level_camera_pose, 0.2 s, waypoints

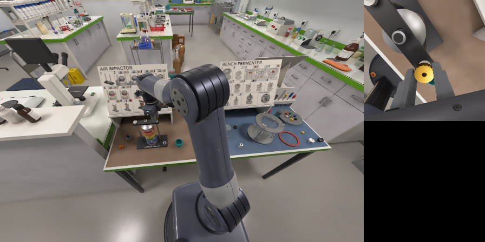R -148 503 459, 0 100 0, 22 0 98, 26. Base. Head -6 49. Camera 751, 0 75 66, 100 0 0
R463626365500600500522500598026 B500500500 E500500

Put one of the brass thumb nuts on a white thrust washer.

R463626365500600500563500578017
